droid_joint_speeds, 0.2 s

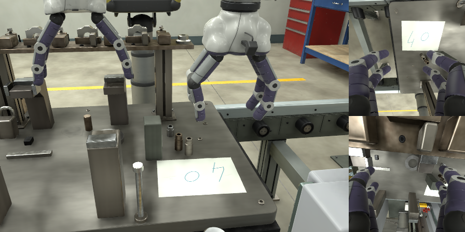R joints 88 33 -81 95 89 -98 -32, 720 -207 332, 0 0 -100, -7 100 0, 202, tips 29 -117 235, 29 116 235, -29 116 235, -29 -116 235. L joints 84 14 -77 58 -99 97 -53, 880 153 269, -4 -1 -100, -9 -100 1, 120, tips 29 75 235, 29 -70 235, -29 -70 235, -29 70 235. Torso joints 494. Camera 1518 -96 572, -88 15 -44, 17 99 0

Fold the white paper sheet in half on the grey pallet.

[0.00, 0.00, 0.00, 0.00, 0.00, 0.00, 0.00, 0.00, 0.000, 0.000, 0.000, 0.000, 0.000, 0.000, 0.000, 0.000, 0.000, 0.000, 0.000, 0.000, -0.02, -0.52, -0.08, -0.80, -0.07, -0.19, -0.26, 0.45, 0.000, 0.014, 0.000, 0.000, 0.019, 0.000, 0.000, 0.019, 0.000, 0.000, -0.021, 0.000, 0.000]
